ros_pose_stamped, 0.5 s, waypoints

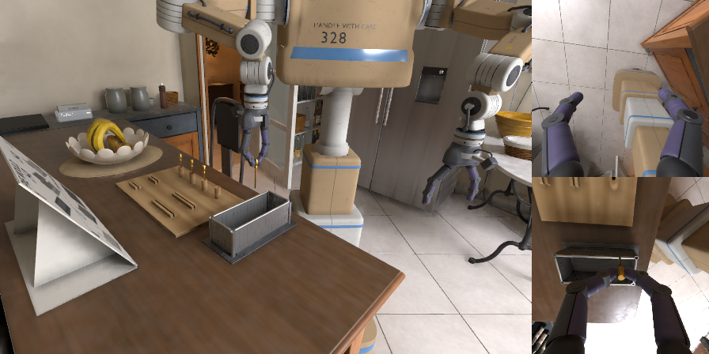R 279 -293 183, -1 1 -100, -68 73 1, 7, tips 0 -11 145, 0 12 146. L 398 203 131, 0 0 -100, 13 -99 0, 113, tips 0 65 146, 0 -65 147. Base. Camera 1036 -315 481, -91 6 -42, 6 100 3
right_pose: {position: {x: 0.2794, y: -0.2931, z: 0.1832}, orientation: {x: 0.366, y: -0.931, z: -0.005, w: 0.003}}
right_gripper: {position: 0.0067}
right_thumb: {thumb_x: 0.0000, thumb_y: -0.0113, thumb_z: 0.1453}
right_index: {index_x: 0.0000, index_y: 0.0120, index_z: 0.1462}
left_pose: {position: {x: 0.3983, y: 0.2031, z: 0.1310}, orientation: {x: -0.998, y: -0.067, z: -0.002, w: 0.001}}
left_gripper: {position: 0.1127}
left_thumb: {thumb_x: 0.0000, thumb_y: 0.0648, thumb_z: 0.1458}
left_index: {index_x: 0.0000, index_y: -0.0645, index_z: 0.1465}
base: {forward: 0.0000, left: 0.0000, turn_left: 0.000}

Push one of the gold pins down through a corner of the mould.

right_pose: {position: {x: 0.3189, y: -0.1975, z: 0.1760}, orientation: {x: 0.366, y: -0.931, z: -0.010, w: 0.001}}
right_gripper: {position: 0.0000}
right_thumb: {thumb_x: 0.0000, thumb_y: 0.0033, thumb_z: 0.1380}
right_index: {index_x: 0.0000, index_y: -0.0110, index_z: 0.1347}
left_pose: {position: {x: 0.3980, y: 0.2039, z: 0.1306}, orientation: {x: -0.998, y: -0.067, z: -0.002, w: 0.000}}
left_gripper: {position: 0.1125}
left_index: {index_x: 0.0000, index_y: -0.0643, index_z: 0.1466}
base: {forward: 0.0000, left: 0.0001, turn_left: 0.000}
